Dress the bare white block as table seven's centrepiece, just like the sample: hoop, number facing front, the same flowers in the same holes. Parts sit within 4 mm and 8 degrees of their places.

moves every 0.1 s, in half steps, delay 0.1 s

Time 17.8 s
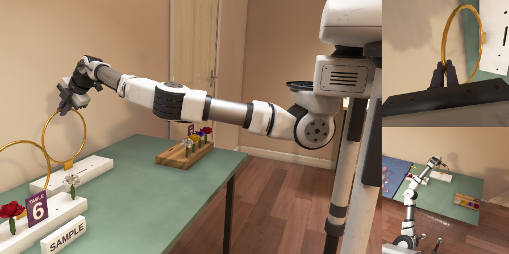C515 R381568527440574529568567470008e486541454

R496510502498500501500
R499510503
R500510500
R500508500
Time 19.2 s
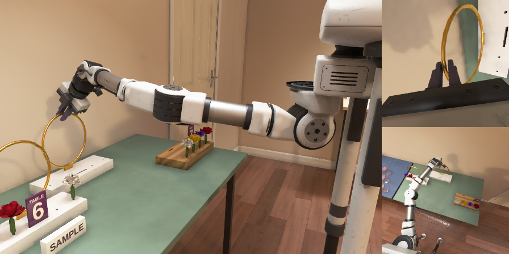C515 R381572527440575528568567469020e485543455

hold
hold
hold
R507490497
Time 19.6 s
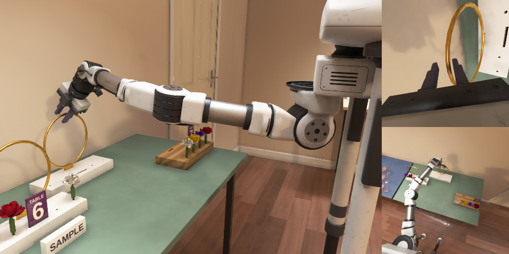C515 R381572527440574528568567469032e485543455

R517480493
R529464486
R540456483
R556458493503496497500e503482455
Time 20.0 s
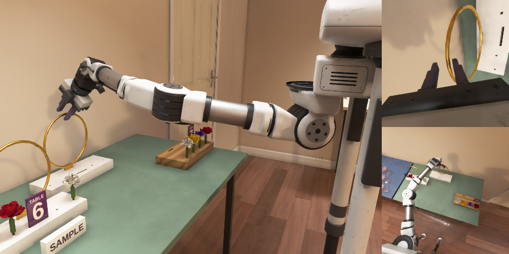C515 R384568526439574528568567469032e486540450

R572464510507492495500
R587478530512484493500
R595490544517478488540
R597502554519476488540
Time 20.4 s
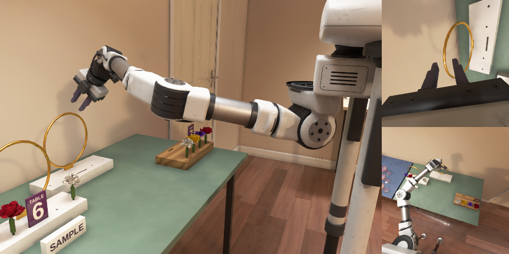C515 R399560527440575528571566478032e487536440

R593512560519476488540
R590520563519474488540
R586526568519474488540
R585530570519476488540
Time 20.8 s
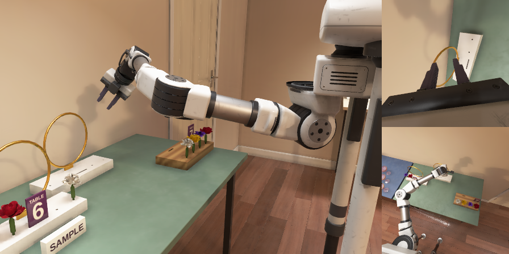C515 R420562540441576527579561501041e487535442

R582532569519476488528
R580532570519474489500
R580530570519474489500
R582530569517476488500
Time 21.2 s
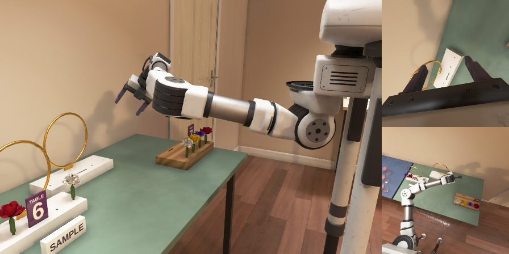C515 R440570557442577527581552528084e486538455

R582530569517476488500
R584528568519474488500
R583528567519474489500
R581528567518474490500
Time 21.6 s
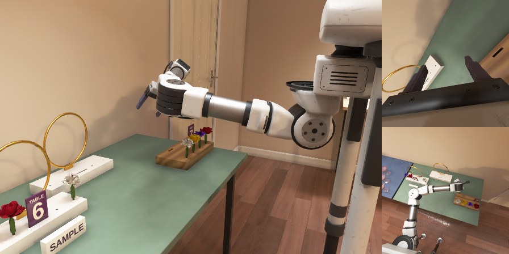C515 R455575571443578526578541547084e487540466

R582528569518474490500
R582528569518474490500
R582530569518476490500
R581530567517476488500
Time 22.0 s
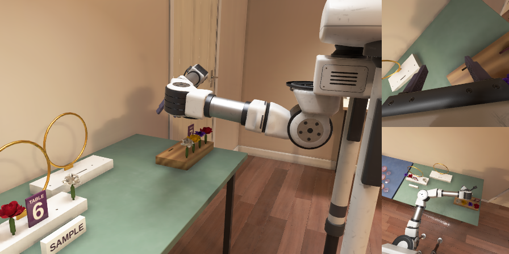C515 R475582588444579525568527569084e493546487

R583530567517474488500
R583530567518474490500
R581528567518474490500
R574526562516476491500
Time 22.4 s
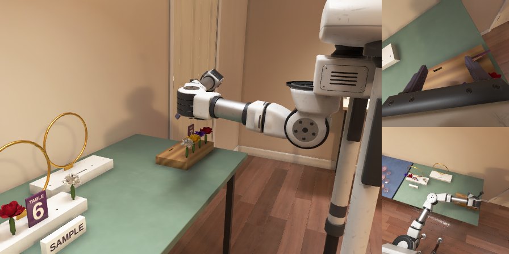C515 R491588601445580525556513582084e501550500

R565522555515480494500
R547514539511486495500
R529510522507492497500
R511504510
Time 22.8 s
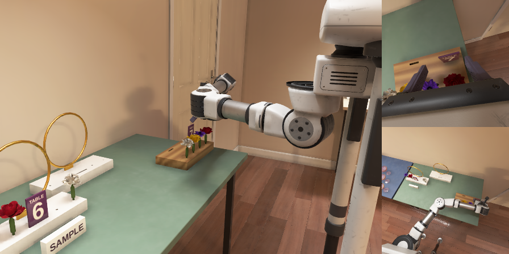C515 R505593613445580524543502590084e511553513

hold
hold
hold
R494506502
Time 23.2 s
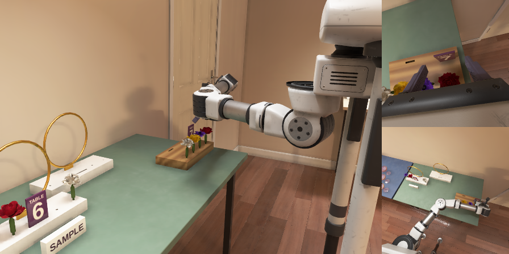C515 R507593614445580525542500591084e512554514

R487516506500500500494
R476528510
R468536512500498500500
R469540513
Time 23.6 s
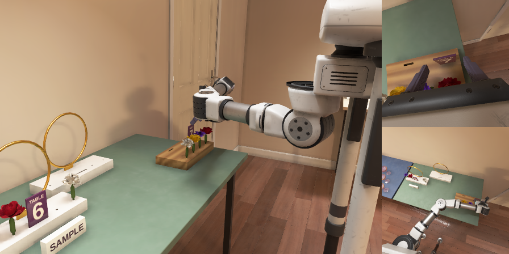C515 R502599616445580524541500591078e513556515

R472538512
R478530509
R485522506
hold
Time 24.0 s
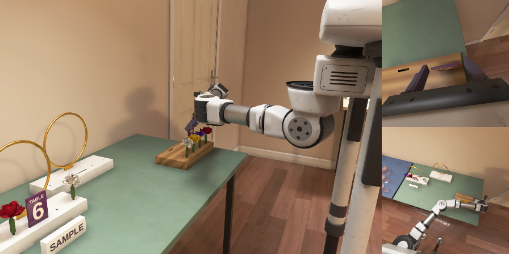C515 R497606618445580524541500591078e514559515

hold
R501498502502500499460
R500500500500500500460
R500500500500500500460
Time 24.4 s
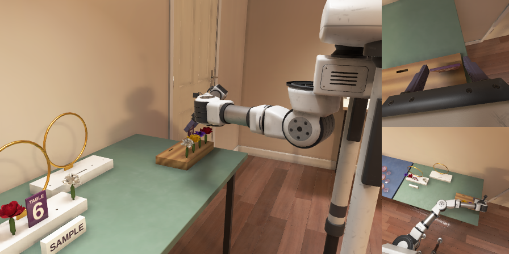C515 R497606618445580525541500591078e514559515

R500500500
R500500500500500500460
R500500500500500500460
R500500500500500500490
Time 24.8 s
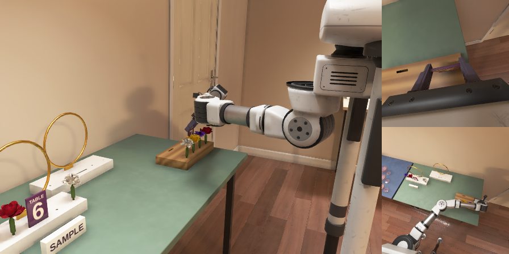C515 R497606618445580525541500591059e514559515

R500500500500500500490
R500500500500500500490
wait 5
R500488500
R500476500
R500458500
R496446495
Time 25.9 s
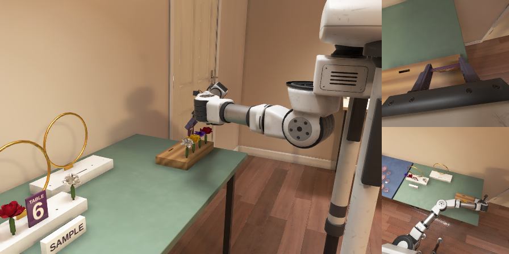C515 R497602618445580525541500591059e514558515

R481438480
R463438464e468480470
R445444448e455484450
R434452437
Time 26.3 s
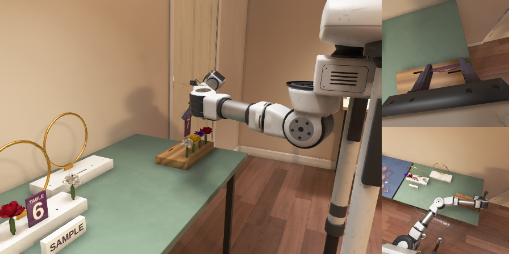C515 R491589613445580525541500591059e510553511

R427464431
R426474429
R424484428
R423492427
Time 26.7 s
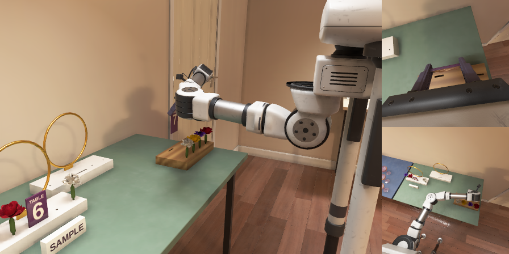C515 R475582597445580525541500591059e498550497

R425498426499500498500
R425500426
R423500427
R422502425
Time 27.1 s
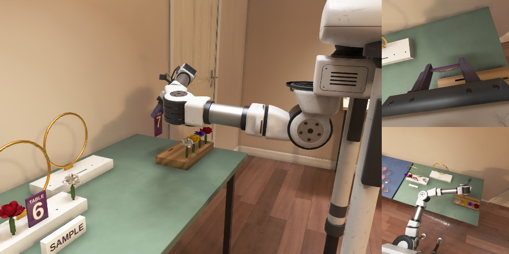C515 R457581579446580525541500591059e489551476

R425500426
R425498426
R423498427
R423496427
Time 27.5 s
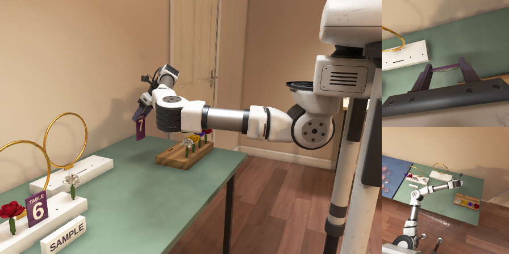C515 R442581564446580525541500591059e486552464

R423494427
R423494427
R425498426
R425502426
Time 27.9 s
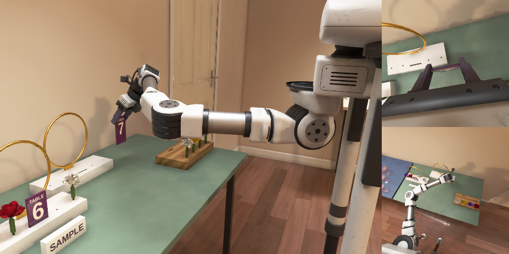C515 R425580548446580525541499591059e485552452

R423508427e500512461
R423514427e501516467
R428528429e502520469
R432538433498502501500e505526472
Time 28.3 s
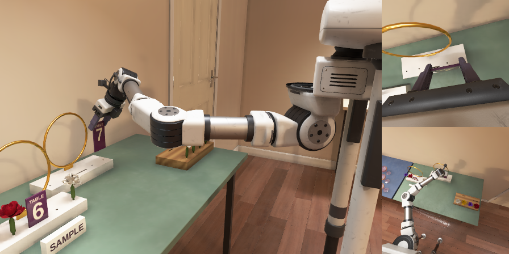C515 R409583532446580525541499591059e485555443

R444550446e503526481
R459556461
R479546476
R494530492
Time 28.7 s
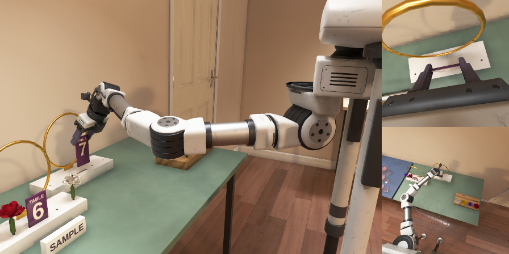C515 R398594521446581525542500591059e486560438

R500514500
hold
R500500500
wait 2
R497502499
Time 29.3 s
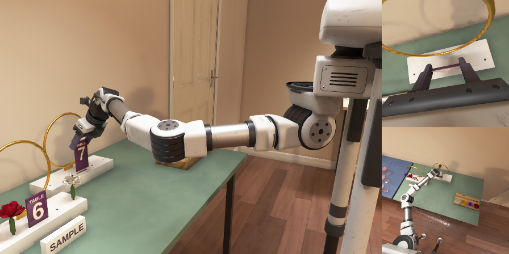C515 R398596520446580525542500591059e486562437

R497504497
R495506498500498500500
R495506498
R497504499
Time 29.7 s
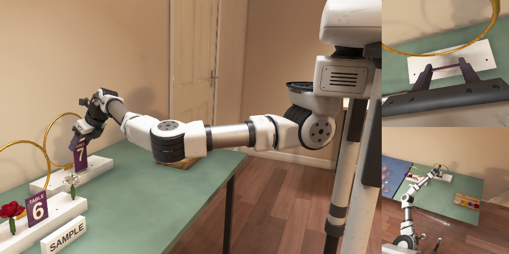C515 R397597520446581524541500591059e486563438

R497504499
R497504499
R500504500
R500504500
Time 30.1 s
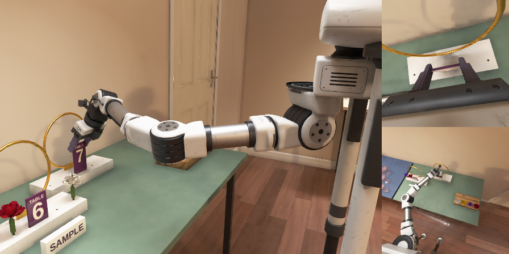C515 R396598520446580524541500591059e486563438

R500504500
R500504500
R500506500
R500506500
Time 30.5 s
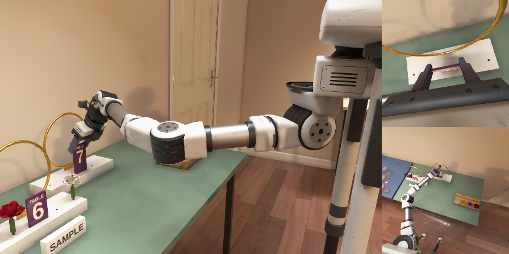C515 R396599520446580524541500591059e486563438

R500508500
R502510499
R502510499502500499500
R500510500
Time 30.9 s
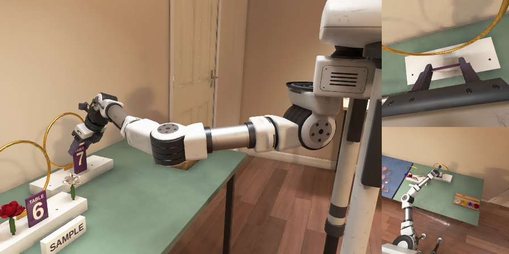C515 R396602520446580525541500591059e486564438

R499510498
R500512500501498502500
R500512500
R502510499
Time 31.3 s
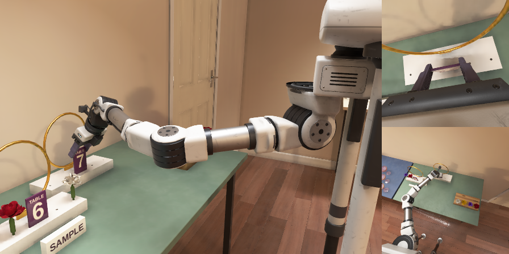C515 R396604520445580525541499591059e486566437

R501510497
R499510498
R500508500
hold
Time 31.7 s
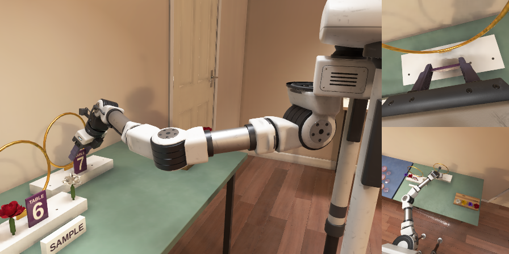C515 R396606519445580525541499591059e487567437

hold
R500504500502500499521
hold
hold
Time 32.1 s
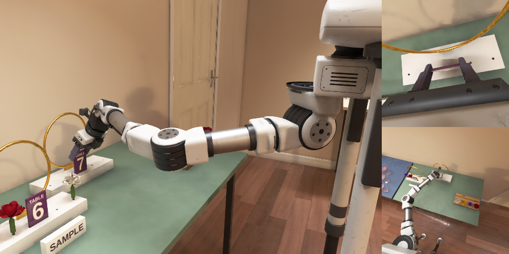C515 R396606519445580525540499591059e487567437

hold
hold
hold
hold
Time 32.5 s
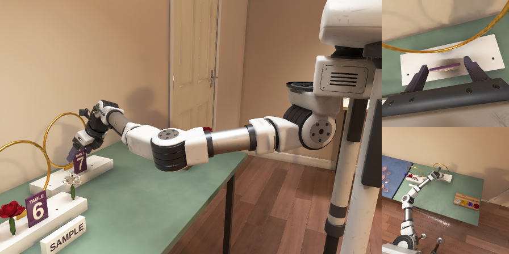C515 R396607519445580525541499591080e487568437

hold
R506490498
R513480494
R524466490
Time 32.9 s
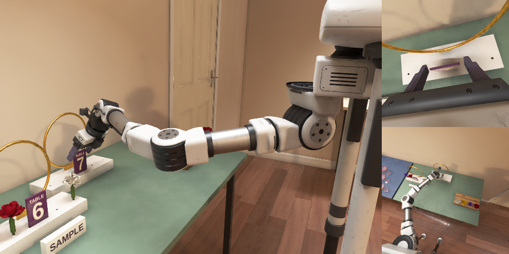C515 R397605519445580525540499591080e487567436

R538456488
R559452494
R578456504501500502500
R590462511502500504500
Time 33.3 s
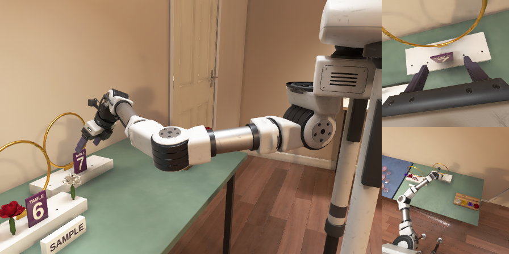C515 R408596518445579525541499591080e488564429

R595470518502500506460
R597478524502500506460
R601484526502502504460
R601488528502500504500
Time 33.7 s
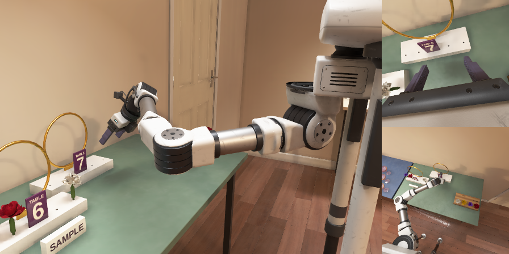C515 R428590522441576527541499591080e489563423

R600492531504500505500
R600496535504500505463
R599496534502500504500
R599494534502500504500
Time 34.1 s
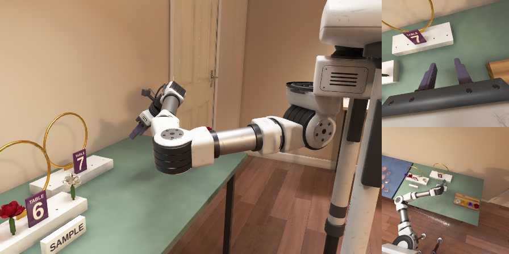C515 R450588529438573528540499591033e489564424

R599494534502500506500
R599496532502500506500
R599496532502502506500
R599502532502502504500e489466561
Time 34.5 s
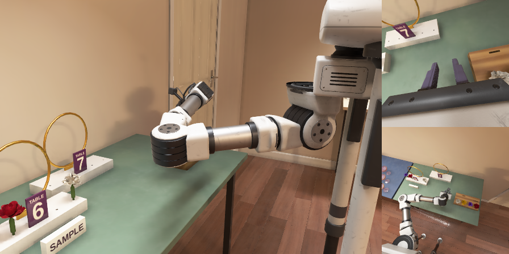C515 R472587536435570529541499591032e487563432

R599508532502500504500e488442564
R596518531502500506500
R593528534502500506500e501414589
R586542537502500504500e508392599
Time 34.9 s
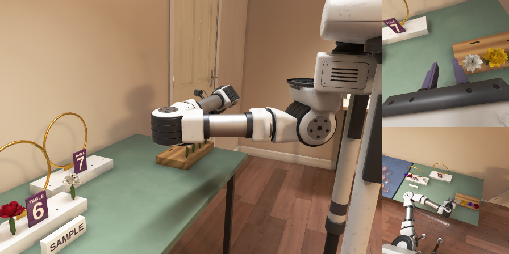C515 R493589543432567531541499591032e485555447

R572546541502500504500e516432604
R550556541502500504500e520464596
R527560538e521488578
R513544529501500502500
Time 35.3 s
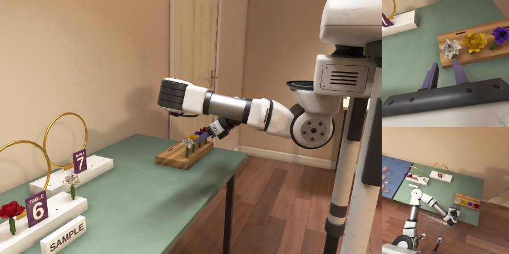C515 R506600552429563532541500591032e488539469

R505526517
R501512508
hold
hold
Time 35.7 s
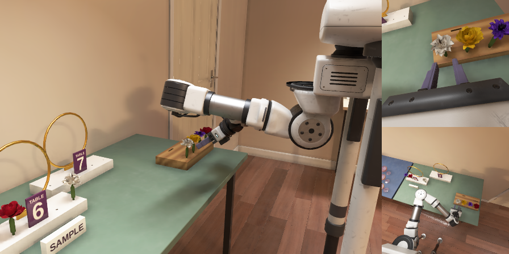C515 R507605556429563532541500591032e490541476

hold
R494504502
R485510506
R472520512
R463528516501502502494
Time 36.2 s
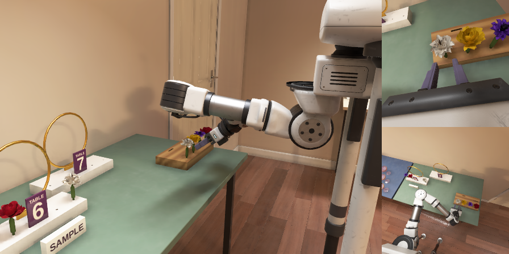C515 R505607557429563532541500591032e489542475

R461530517
R463528516
R467528514
R471528514
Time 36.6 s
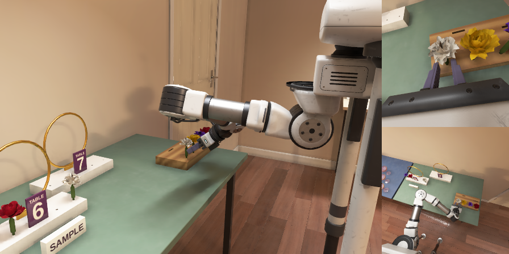C515 R496614560429562533541500591026e488546474

R477522512
R483514507
R493506503
hold
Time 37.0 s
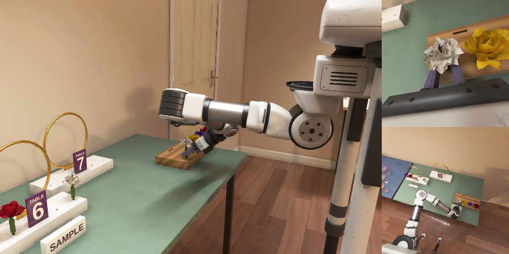C515 R492618562429562533541500591026e488548474

R500500500
R500500500500500500474
hold
hold
hold
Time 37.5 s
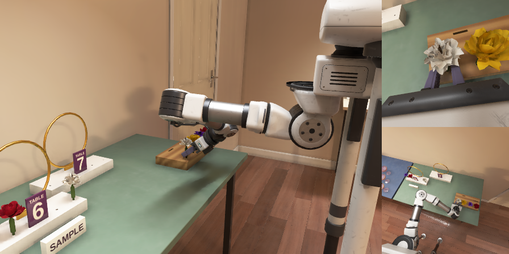C515 R492618562429562533541500591016e488548474

hold
hold
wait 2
R500488500e503486503
R500472500
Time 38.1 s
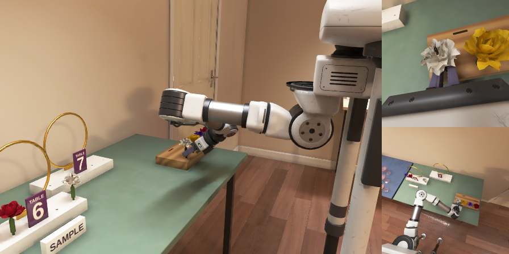C515 R492617562429562533541500591010e488547474

R499454498
R494442496
R471434493
R444432491
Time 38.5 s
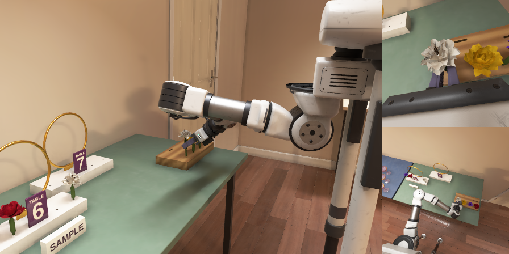C515 R491607562429562533542500591010e488542471

R417442490
R403456487e495466439
R396470486499500498500
R394480487
